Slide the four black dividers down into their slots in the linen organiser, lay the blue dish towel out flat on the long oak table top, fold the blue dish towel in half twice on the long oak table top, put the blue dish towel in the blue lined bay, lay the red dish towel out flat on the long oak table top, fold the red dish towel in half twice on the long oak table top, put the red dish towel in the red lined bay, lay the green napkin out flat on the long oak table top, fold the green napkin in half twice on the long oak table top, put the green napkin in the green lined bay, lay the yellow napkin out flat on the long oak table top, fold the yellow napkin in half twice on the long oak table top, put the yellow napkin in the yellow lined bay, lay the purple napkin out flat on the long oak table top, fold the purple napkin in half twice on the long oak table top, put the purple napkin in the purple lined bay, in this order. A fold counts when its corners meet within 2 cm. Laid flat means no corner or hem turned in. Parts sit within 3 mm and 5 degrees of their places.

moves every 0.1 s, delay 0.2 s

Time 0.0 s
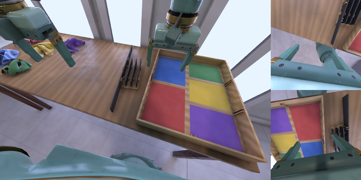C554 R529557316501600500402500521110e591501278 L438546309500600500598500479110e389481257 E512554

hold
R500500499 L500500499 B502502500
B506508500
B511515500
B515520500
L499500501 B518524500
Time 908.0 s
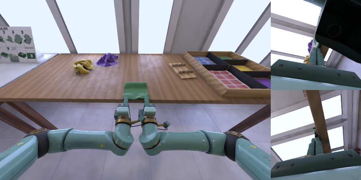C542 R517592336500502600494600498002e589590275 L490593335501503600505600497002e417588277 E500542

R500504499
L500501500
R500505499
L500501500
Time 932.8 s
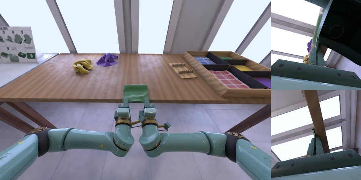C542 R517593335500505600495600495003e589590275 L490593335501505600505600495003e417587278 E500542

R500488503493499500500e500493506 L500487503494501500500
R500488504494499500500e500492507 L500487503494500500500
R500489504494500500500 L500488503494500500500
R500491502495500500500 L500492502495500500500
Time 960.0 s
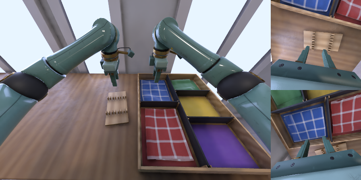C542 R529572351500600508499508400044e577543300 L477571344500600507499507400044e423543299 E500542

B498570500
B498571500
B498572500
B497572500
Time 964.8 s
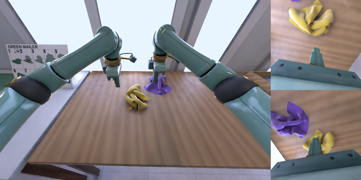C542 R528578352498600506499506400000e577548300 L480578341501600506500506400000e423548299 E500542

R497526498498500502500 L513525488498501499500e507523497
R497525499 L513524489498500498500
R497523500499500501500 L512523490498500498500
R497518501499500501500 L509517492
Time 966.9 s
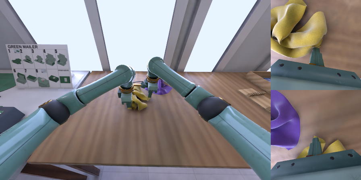C542 R525608352497600500499500400000e570566296 L493608333502600500499500400000e431569295 E500542

R499505500 L501506499
R499503500 L500503499
R500502499
hold
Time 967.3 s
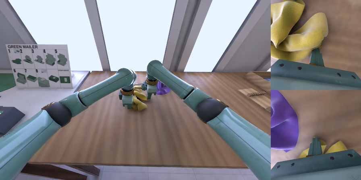C542 R524611352498600501499501400000e570568296 L493611333502600500499500400000e432571295 E500542

hold
R502502499 L499503499
R504502498 L497503497
R507502497 L495503495e495505497
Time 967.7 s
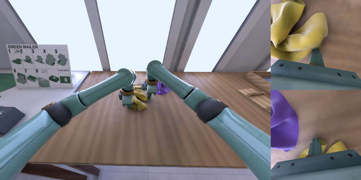C542 R524611352498600501499501400000e570568296 L493611333502600500499500400000e432571295 E500542

R509501496 L493503493e493505496
R510501495 L492503492e491504497
R511501495 L490503492
R510501494 L490503492
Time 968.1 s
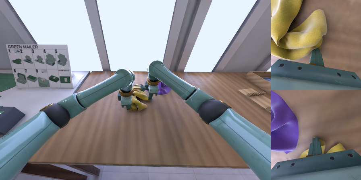C542 R526612352498600501499501400000e572569296 L492611331502600501499501400000e430572294 E500542

R510502492 L491503492
R511502489 L491503492
R512502487 L490503491
R512502486 L490503490
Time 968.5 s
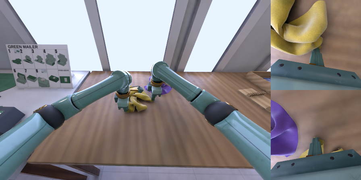C542 R531611349498600501499501400000e578570294 L488611328502600501499501400000e425572293 E500542

R512502486 L492503489
R512502486 L492502489
R512502485 L491502490
R511502486 L491502491
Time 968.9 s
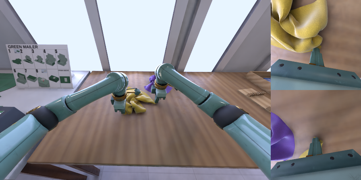C542 R536611344498600502499502400000e585571291 L484611324502600501499501400000e420572292 E500542

R511502487 L493502491
R508502490 L495502493
R505502493 L497502496
L498502498
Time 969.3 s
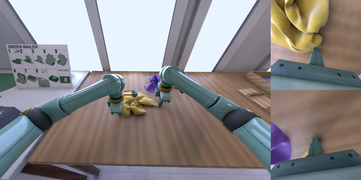C542 R540611338498600502499502400000e592572288 L481611321502600501499501400000e416572290 E500542

R501502498
hold
hold
L497502496
L495502493500499501500
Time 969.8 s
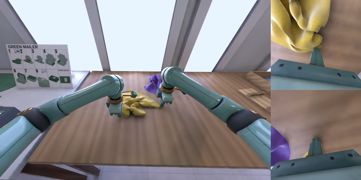C542 R541611336498600501499501400000e594572288 L480611320502600501499501400000e415572290 E500542

R501501498 L491502489500498501500
L488503485499497500500
R501501498 L487503483499496500500e485503491
R501501498 L486503482499496501500e485503490
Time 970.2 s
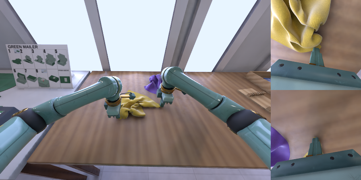C542 R542611336498600501499501400000e594572287 L478611317502600501501501400000e413572289 E500542

R501502498 L486503482499497501500
L486503482499497500500
R500501498 L486502482499496500500
L486502482499496501500
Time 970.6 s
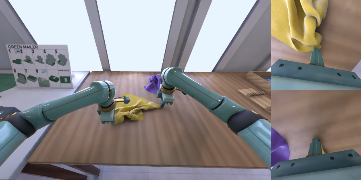C542 R542612336498600501499501400000e595572287 L472611310502600501507501400000e406572285 E500542

R501501498 L488502481499497501500
R501501497 L490502480499496501500
L492502480499494501500
L495502480499493500500
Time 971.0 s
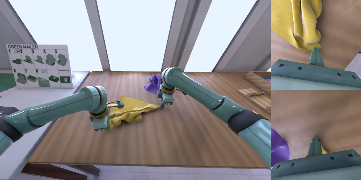C542 R542612335498600501499501400000e595572287 L467611302502600501512501401000e399571281 E500542

L498502479499492500500
L499502478499492501500
L500502477499492501500e497501498
L500502478499492500500
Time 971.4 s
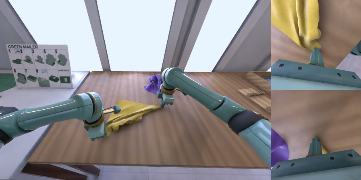C542 R542612335498600501499501400000e595572287 L466611294502600501523501403000e395570279 E500542

L499502483499494500500
L499502489499496500500
L500502493
hold
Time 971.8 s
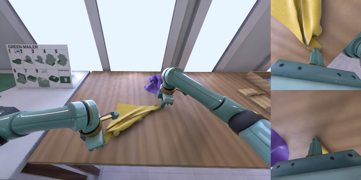C542 R542611335498600501499501400000e595572287 L465611286502600502533501406000e394569278 E500542

hold
hold
R500499500499500500540 L499500499499501501540
R500497500499500500540 L500496500499501501540
R500492499500500500532e500498501 L500490501500501500529
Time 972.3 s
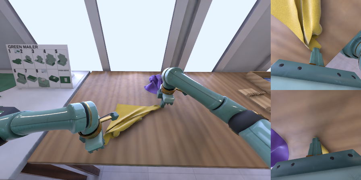C542 R542611335498600501499501400000e595572287 L466611285502600501534501406000e394569278 E500542

R501487498 L500485502500502500500
R501486498 L501483506500503500500
R501487498 L503483513500505500500
R501488498 L505482525500507500500
